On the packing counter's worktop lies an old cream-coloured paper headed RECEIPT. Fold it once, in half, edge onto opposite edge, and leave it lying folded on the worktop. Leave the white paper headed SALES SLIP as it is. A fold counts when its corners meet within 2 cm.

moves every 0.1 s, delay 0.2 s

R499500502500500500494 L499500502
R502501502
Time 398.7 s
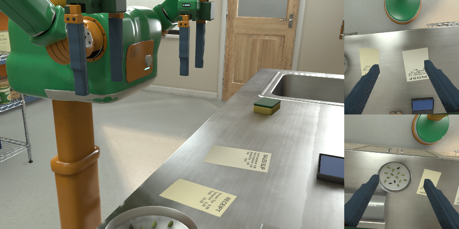C519 R469535381499600500541500591080e422488395 L507542441499600500541500591080e520491490

R507503504500501500493
R516508506 L500500501
R525512508500501500494e518498492
R533517510500502499500e525499488
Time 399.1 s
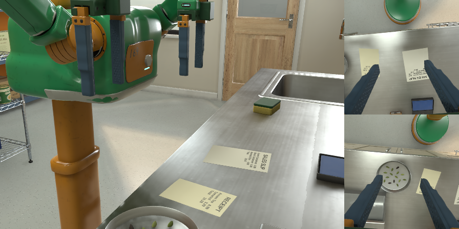C519 R472536382499600500542501591067e425487395 L507542441499600500541500591080e520491490

R540522511500503499493e531502485
R542527512500503498500e535503486
R542529513501503498494e537507487
R540531512501503498500e537512487
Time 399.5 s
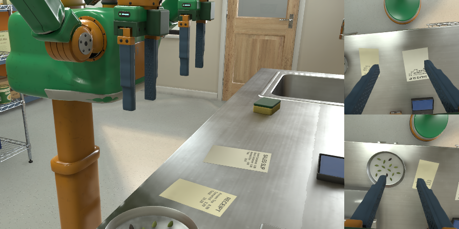C519 R488545386498600499545502589054e439487390 L507542441499600500541500591080e520491490

R538534512501503497500e537517487
R535538511500503497500e535518490
R532541509500503497500e534520492
R527543508501503498500e530520495 L499500502
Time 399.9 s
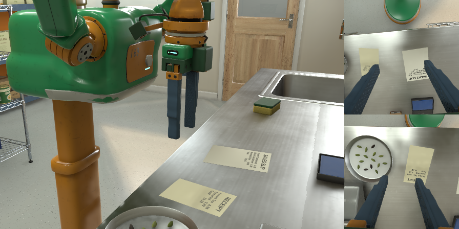C519 R504560390498600499549502587048e455492386 L507542441499600500541500591080e520491490

R521543507501503498500
R514540505500502498500
R508534503500502497500
R503526502500502498500
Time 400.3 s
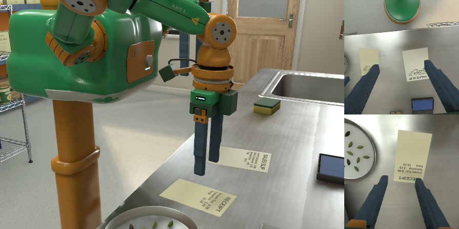C519 R514578393498600500552501585048e468499386 L507542441499600500541500591080e520491490

R500518502
R500509501
R500503501
hold
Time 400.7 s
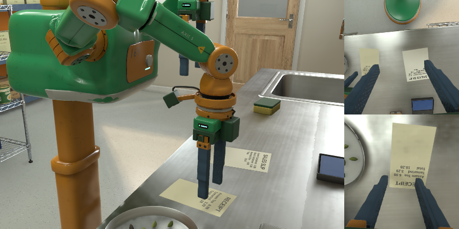C519 R515587393499600500554500584048e471503385 L507542441499600500541500591080e520491490

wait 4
R499499502
R499499503
hold
hold
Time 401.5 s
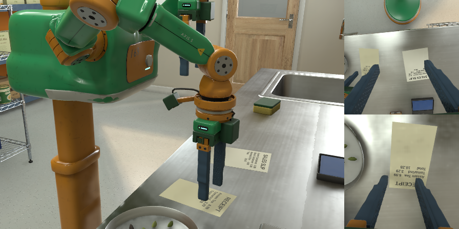C519 R515587393500600500554500584048e470503385 L507542441499600500541500591080e520491490

R499501501
R500506502
R502511503
R502514503
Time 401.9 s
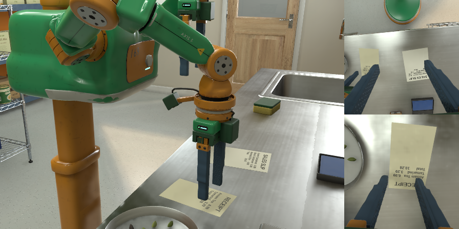C519 R515588393500600500554500584048e471503385 L507542441499600500541500591080e520491490

R500514502
R499511501
R499509501
hold
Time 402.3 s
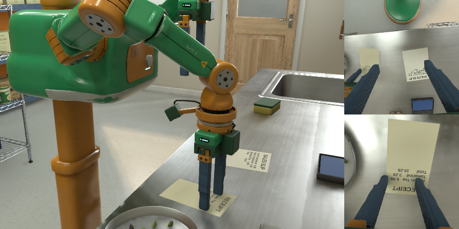C519 R516594394500600500554500584048e473506386 L507542441499600500541500591080e520491490

hold
hold
R499504501501500500493
hold
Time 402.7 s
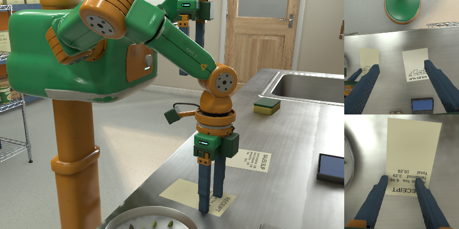C519 R516594394500600499554501584048e474506386 L507542441499600500541500591080e520491490

hold
hold
R500504501500500499497
hold
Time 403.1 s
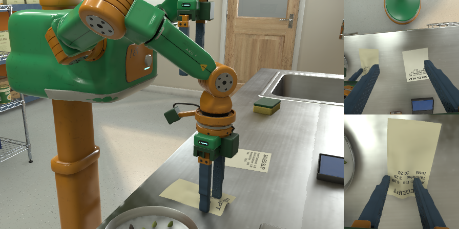C519 R516594394500600499554501584040e474506386 L507542441499600500541500591080e520491490

R500504501501500500494
hold
R500504501501500500508
hold
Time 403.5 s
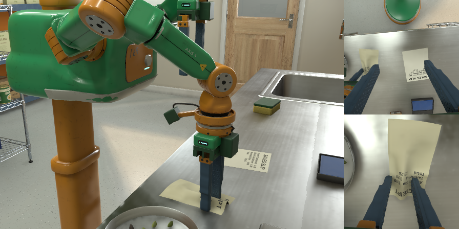C519 R516594394500600500554501584034e474506386 L507542441499600500541500591080e520491490

R499502501500500500507
R499501500
R498498500
R497493501
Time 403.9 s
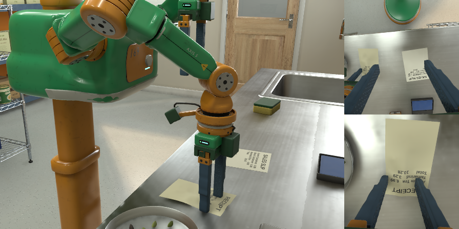C519 R516594394500600499553501584048e474506386 L507542441499600500541500591080e520491490

R494489504
R487488510
R479490516e485493495
R473494519501500500500e482498492
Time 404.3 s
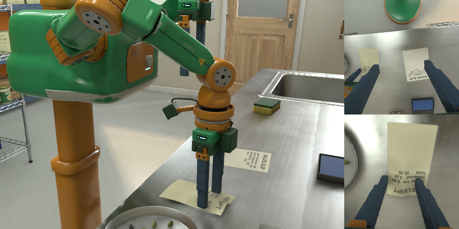C519 R513590395500600499553500584048e471503385 L507542441499600501541500591080e520491490

R472498520e483498493
R476500516
R483502512
R491508507
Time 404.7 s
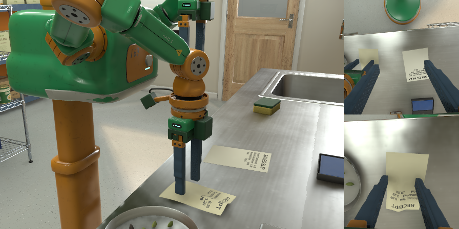C519 R503589402501600500553500584048e464501383 L507542441499600500541500591080e520491490

R497514504
R499514502
R499509501
R499505501
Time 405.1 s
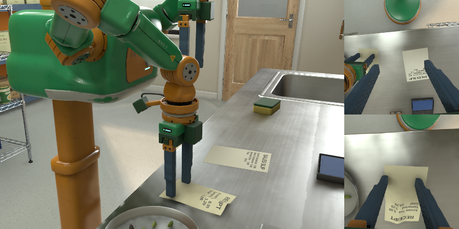C519 R501594403500600500554500584048e466503383 L507542441499600500541500591080e520491490

R499504501500500500494
hold
hold
hold
